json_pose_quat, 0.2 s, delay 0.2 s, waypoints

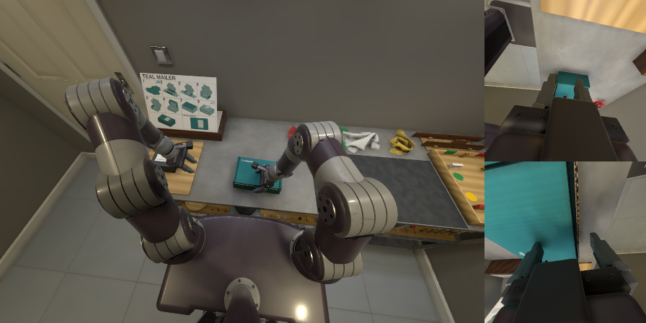R 381 -30 84, 12 42 -90, -99 5 -11, 94. L 372 276 198, 7 -38 -92, 100 0 8, 40. Base. Head 6 58. Camera 11 8 858, 53 5 -85, 10 -99 0
{"right": {"position": [0.381, -0.030, 0.084], "rotation": [0.196, -0.682, 0.696, 0.109], "gripper": 0.094}, "left": {"position": [0.372, 0.276, 0.198], "rotation": [0.162, 0.698, 0.689, -0.109], "gripper": 0.040}, "base": [0.000, 0.000, 0.000], "head": [0.104, 1.011]}

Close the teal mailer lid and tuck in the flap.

{"right": {"position": [0.372, -0.041, 0.114], "rotation": [0.193, -0.682, 0.696, 0.115]}, "left": {"position": [0.373, 0.277, 0.198]}}
